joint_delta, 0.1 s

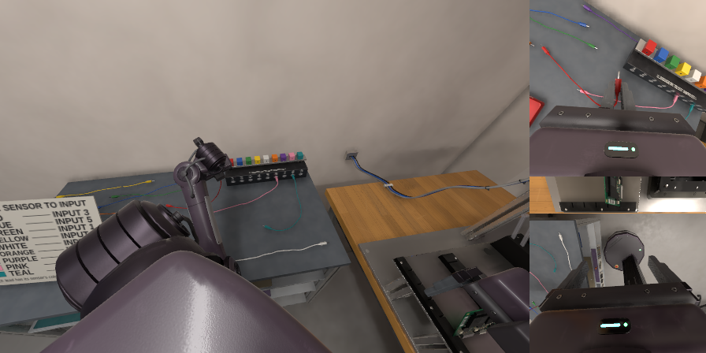R joints 147 46 -115 137 -74 39 -149, 325 -158 1167, 0 0 -100, -56 -83 0, 110. L joints 10 -3 59 126 -65 -101 76, 359 530 1023, 27 48 -83, 95 -28 14, 11. Torso joints 799. Base. Head 42 45. Camera 114 55 1513, 52 47 -71, 67 -74 0

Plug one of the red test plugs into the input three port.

R500500500500500500500500 L470519445449498528521489 B500500500
